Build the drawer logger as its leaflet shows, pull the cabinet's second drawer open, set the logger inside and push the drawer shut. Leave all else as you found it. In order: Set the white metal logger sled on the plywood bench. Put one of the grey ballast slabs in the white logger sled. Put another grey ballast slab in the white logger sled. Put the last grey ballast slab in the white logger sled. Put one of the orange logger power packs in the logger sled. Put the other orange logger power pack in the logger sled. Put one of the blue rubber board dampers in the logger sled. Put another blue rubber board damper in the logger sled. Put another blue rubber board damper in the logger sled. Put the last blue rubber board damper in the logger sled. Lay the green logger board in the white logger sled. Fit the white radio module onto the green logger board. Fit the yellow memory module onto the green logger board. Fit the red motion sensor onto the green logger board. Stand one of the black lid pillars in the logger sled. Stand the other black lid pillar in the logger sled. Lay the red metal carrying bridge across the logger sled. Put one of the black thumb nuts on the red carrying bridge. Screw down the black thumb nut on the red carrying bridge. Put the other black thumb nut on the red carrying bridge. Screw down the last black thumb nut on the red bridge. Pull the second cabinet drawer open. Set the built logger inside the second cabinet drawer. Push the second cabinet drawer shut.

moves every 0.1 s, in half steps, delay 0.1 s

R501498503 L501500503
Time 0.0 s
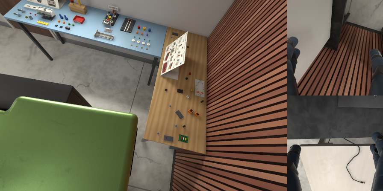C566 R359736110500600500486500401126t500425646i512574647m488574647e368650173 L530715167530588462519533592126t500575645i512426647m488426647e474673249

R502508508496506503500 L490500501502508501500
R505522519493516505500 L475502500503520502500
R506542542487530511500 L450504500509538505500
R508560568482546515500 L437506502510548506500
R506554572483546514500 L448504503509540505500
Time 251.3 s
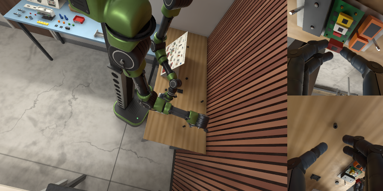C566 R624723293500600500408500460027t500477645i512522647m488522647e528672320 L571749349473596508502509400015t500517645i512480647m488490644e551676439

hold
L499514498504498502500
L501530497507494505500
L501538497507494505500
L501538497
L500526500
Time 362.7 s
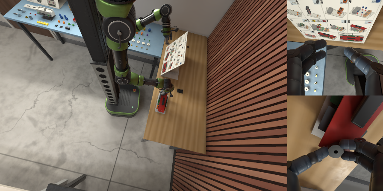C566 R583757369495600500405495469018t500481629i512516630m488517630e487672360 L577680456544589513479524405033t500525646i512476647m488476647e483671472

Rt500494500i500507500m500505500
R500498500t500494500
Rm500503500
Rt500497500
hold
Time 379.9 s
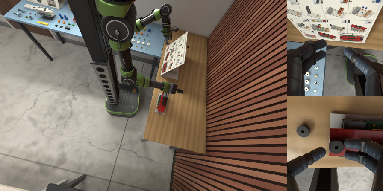C566 R582755369501600495499495400030t500476629i512523631m488522630e500671360 L578680456544589513479524405033t500525646i512476647m488476647e483671472

R494496498500344502500
R496498498498346502500
R496498498498346502500
R498498498498346502500
R498498498498346502500
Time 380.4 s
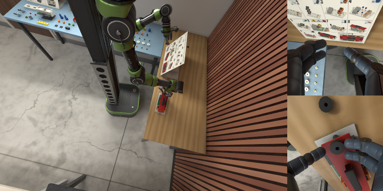C566 R582755369505600499587495452030t500476629i512523631m488523630e513669360 L577680456544589513479524405033t500525646i512476647m488476647e483671472

R498498498496344502500
R498498498496344500500
R498496496496344500500
R498498496498346500500
R500498496498346500500
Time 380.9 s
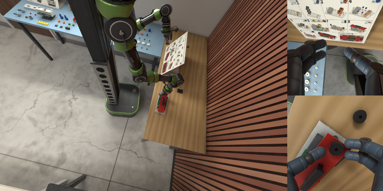C566 R582755368505600503584494554030t500476629i512523631m488523630e514669364 L578680456544589513479524405033t500525646i512476647m488476647e483671472

R500498498498346500500
R500498498496344500500
R500498498496344498500
R500498500498344498500
R500500502500346498500
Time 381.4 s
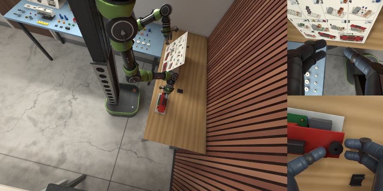C566 R582755368499600505492495600030t500476629i512523631m488523630e502671363 L577680456544589513479524405033t500525646i512476647m488476647e483671472

R500504502500346498500
R500506502500352496500
R502506502502364496500
R502506502502386494500
R504502500502426494500
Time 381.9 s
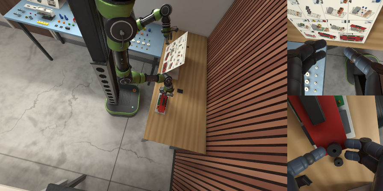C566 R582756368494600502410494543030t500476629i512523631m488523630e489672360 L577680456544589513479524405033t500525646i512476647m488476647e483671472

hold
hold
hold
hold
R496502500
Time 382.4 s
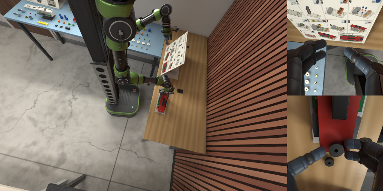C566 R583757368496600500401496512030t500476629i512523631m488523630e487672360 L578680456544589513479524405033t500525646i512476647m488476647e483671472

Rt500504500i500496500m500496500
Rt500512500i500488500m500488500
R498502500t500503500i500499500m500499500
Rt500506497i500495498m500495498
Rt500509493i500493495m500493495
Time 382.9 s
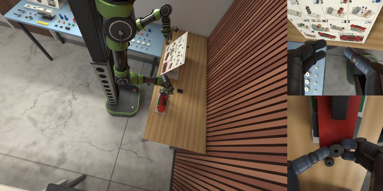C566 R583757368496600501401496512019t500482629i512518630m488518630e487672360 L578680456544589513479524405033t500525646i512476647m488476647e483671472

Rt500514491i500489494m500489494
R496498500500504500500i500491496m500491496
R496498500500534500500t500513493i500491496m500491496
R494498500500568500500
R494498498500604500500m500491496
